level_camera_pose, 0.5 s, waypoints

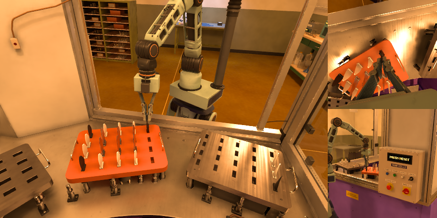R -58 460 650, -1 99 -11, 100 0 -9, 5. Base. Camera 637, 2 54 84, 100 -3 0
R485615412499599489600500491005 B500500500

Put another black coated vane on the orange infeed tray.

R486618412499599489600500491000
